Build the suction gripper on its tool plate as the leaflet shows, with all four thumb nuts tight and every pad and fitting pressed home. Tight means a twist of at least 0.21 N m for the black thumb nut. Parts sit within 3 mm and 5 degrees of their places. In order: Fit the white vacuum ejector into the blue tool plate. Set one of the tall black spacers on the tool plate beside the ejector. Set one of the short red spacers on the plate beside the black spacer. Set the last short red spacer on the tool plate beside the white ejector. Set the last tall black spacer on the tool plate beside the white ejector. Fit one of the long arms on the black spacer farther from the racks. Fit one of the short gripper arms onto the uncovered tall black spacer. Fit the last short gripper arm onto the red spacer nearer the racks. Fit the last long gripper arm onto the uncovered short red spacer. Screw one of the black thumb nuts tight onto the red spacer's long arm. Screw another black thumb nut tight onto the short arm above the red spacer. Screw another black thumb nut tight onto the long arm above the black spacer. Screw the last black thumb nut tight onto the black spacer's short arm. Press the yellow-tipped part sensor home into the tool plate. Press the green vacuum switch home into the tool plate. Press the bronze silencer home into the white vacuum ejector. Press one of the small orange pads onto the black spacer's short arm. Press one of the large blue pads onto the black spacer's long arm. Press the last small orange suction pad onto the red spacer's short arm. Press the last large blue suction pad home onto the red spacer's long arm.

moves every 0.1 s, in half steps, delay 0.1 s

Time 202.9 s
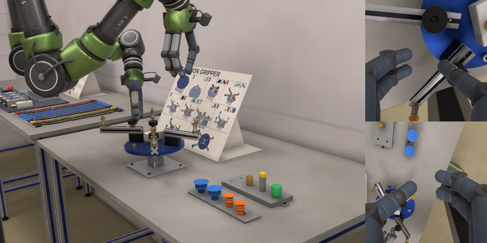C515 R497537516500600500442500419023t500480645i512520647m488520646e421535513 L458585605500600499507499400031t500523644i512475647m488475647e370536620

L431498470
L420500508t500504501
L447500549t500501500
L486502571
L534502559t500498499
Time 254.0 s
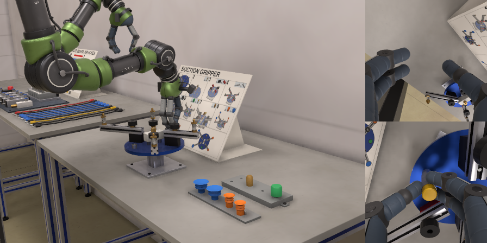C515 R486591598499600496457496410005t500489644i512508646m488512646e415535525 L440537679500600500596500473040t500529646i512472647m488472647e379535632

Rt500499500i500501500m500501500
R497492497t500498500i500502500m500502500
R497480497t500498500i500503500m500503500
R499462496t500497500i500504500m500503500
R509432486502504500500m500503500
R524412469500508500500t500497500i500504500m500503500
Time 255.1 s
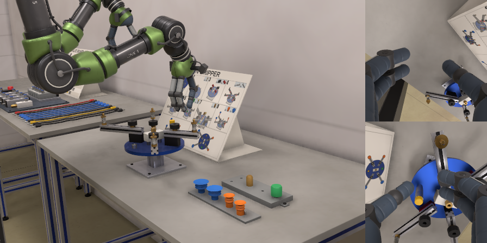C515 R498573582499600498444497417031t500475645i512524646m488524646e417535523 L440537679500600499596500473040t500529646i512472647m488472647e379535632

R592512380500532498500
R591520381500532498500i500501500
R591526381500530498500t500499500
R591532381500530498500
R589536383499530498500
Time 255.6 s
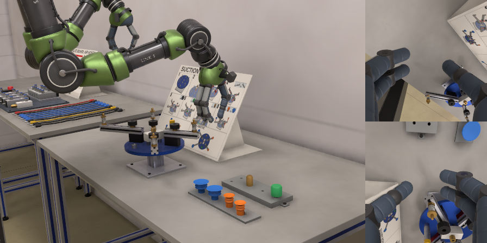C515 R518576556499600499426499433034t500474645i512525646m488525646e423534521 L440537679500600500596500473040t500529646i512472647m488472647e379535632

R588542385499532498500
R588546387500532498500
R588552387500530498500
R585558388500528498500
R582568394499528498500
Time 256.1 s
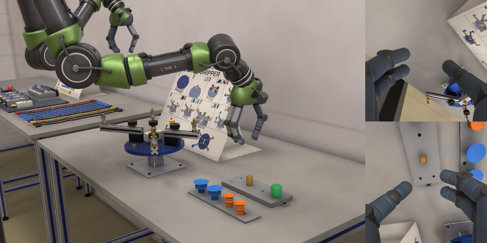C515 R538586532499600500413499451035t500474645i512525646m488525646e435531518 L440537679500600500596500473040t500529646i512472647m488472647e379535632

R576574403499526498500
R558574425499520498500
R536566449499514498500
R516544475
hold
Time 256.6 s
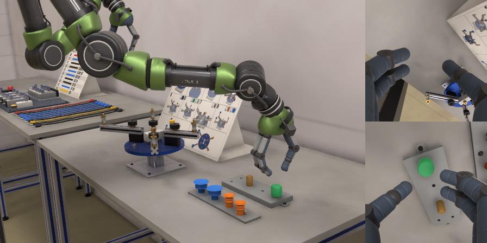C515 R551602515499600500406499466035t500474645i512525646m488525646e450525513 L440537679500600500596500473040t500529646i512472647m488472647e379535632

hold
hold
hold
hold
R500514500
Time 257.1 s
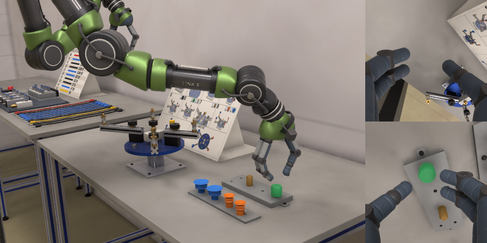C515 R552603514500600500406500466035t500474645i512525646m488525646e452524513 L440537679500600500596500473040t500529646i512472647m488472647e379535632

R500530500
R500540502502502499500
R500540502
R498536500
R496528499500500500500t500503500i500496500m500497500
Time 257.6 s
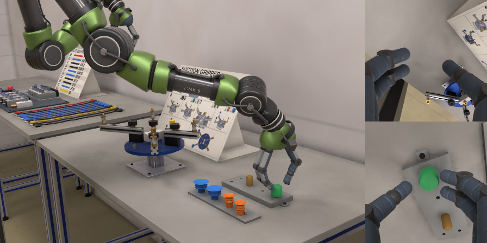C515 R552610514500600500406500467035t500474645i512525646m488525646e454523513 L440537679500600500596500473040t500529646i512472647m488472647e379535632

R498518500t500504500m500496500
R498508500t500504500i500496500
Rt500504500i500496500m500496500
Rt500504500i500496500m500496500
Rt500504500i500496500m500496500
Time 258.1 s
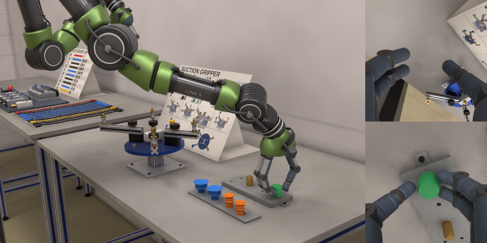C515 R552613514500600500406500467025t500479645i512521646m488521646e457521513 L440537679500600500596500473040t500529646i512472647m488472647e379535632

Rt500504500i500495500m500496500
Rt500499500i500499500m500501500
Rt500503499i500497499m500497499
R498494500t500508497i500494498m500494498
R498484500t500509497
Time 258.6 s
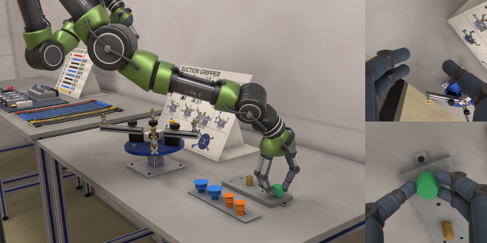C515 R552613514500600500406500467021t500480645i512518647m488519646e457521513 L440537679500600500596500473040t500529646i512472647m488472647e379535632

R496466501500498500500t500506498i500495498m500495499
R493446504500496500500t500506498i500494498
R474426516500486500500m500494498
R442412538500470500500t500507498
R411408555498454500500i500493498
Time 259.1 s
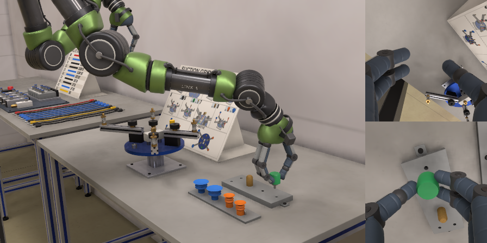C515 R550604516500600500407500463020t500482645i512518646m488518646e451524513 L440537679500600500596500473040t500529646i512472647m488472647e379535632

R392412569498444500500t500508497i500492498m500493498
R382420575500438500500t500509497m500492498
R377428578500434502500
R377436580500432502500i500492497
R374442582500430502500
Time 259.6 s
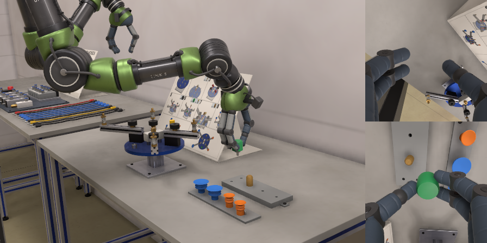C515 R527586531501600499431500428019t500482645i512518647m488518646e429533516 L440537679500600500596500473040t500529646i512472647m488472647e379535632

R372448583500430502500
R370454585500428502500
R370460585501428502500
R369464587501428502500
R367472586499428504500
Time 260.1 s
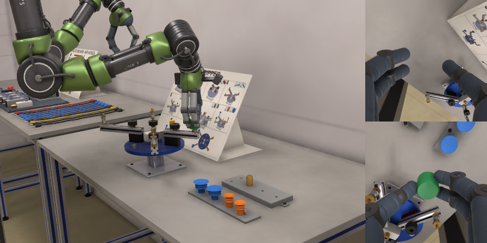C515 R500576549502600499476499403019t500482645i512518646m488518646e412536517 L440537679500600500596500473040t500529646i512472647m488472647e379535632

R367478588499428504500
R367490588499426504500
R367504588501426502500
R372528583501430502500
R382558577501436502500
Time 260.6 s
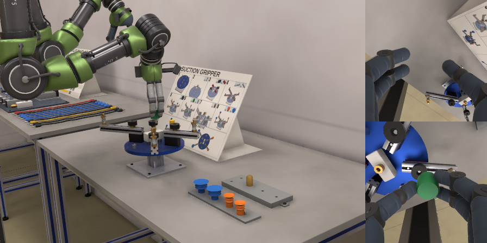C515 R471573568502600498530498405019t500482645i512518646m488518646e402536514 L440537679500600500596500473040t500529646i512472647m488472647e379535632

R406578560499448504500
R438584539500466502500
R467568519501482502500
R486542507
hold
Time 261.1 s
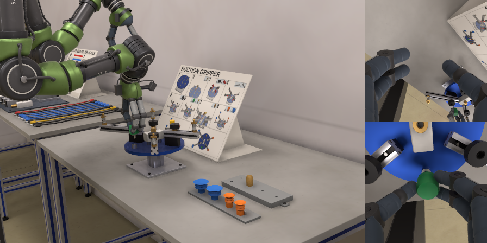C515 R456588578501600498556497417019t500482645i512518646m488518646e399536510 L440537679500600500596500473040t500529646i512472647m488472647e379535632

hold
R499500498
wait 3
R499502498
R499506496501500502500
R499510496501500504500
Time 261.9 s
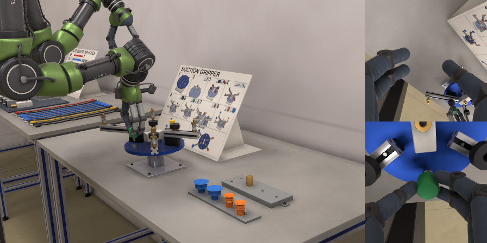C515 R456589578501600498557498418019t500482645i512518646m488518646e399536510 L440537679500600500596500473040t500529646i512472647m488472647e379535632

R499512496
R499512498
R499512498
R499512498
R499510498
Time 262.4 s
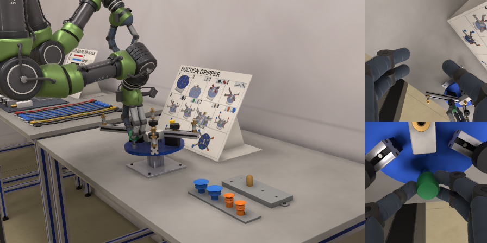C515 R456592578499600499557500418019t500482645i512518646m488518646e399536510 L440537679500600500596500473040t500529646i512472647m488472647e379535632

hold
hold
hold
Rt500510497i500491497m500491497
R499502498t500519492i500484494m500484493
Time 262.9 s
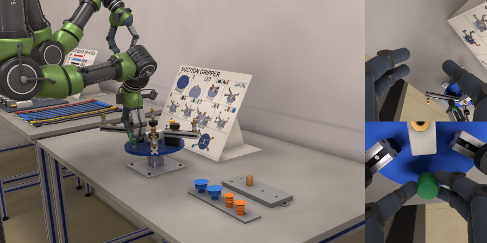C515 R456593578499600499557500418019t500482645i512518646m488518646e399536510 L440537679500600500596500473040t500529646i512472647m488472647e379535632

R499508498t500528485i500477489m500477489
R499512498i500476489m500477489
R498514500m500477490
R498514500
R499518498t500526487
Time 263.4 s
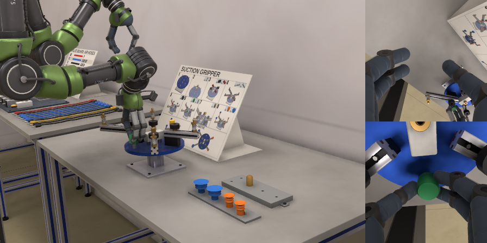C515 R456594578499600499557500418017t500483644i512517646m488517646e399536510 L440537679500600500596500473040t500529646i512472647m488472647e379535632

R499522498
R499524498
R499520498t500527486
R499514498
R500510498
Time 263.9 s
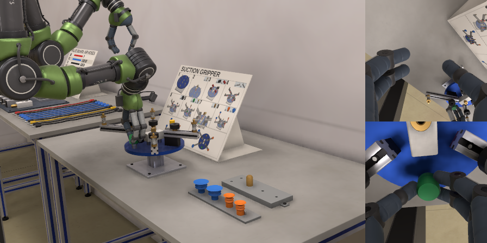C515 R456595578500600499557500417017t500484643i512517645m488517645e399536510 L439537679500600500596500473040t500529646i512472647m488472647e379535632

R500506498
R499500498
R499496498
R499494498
hold
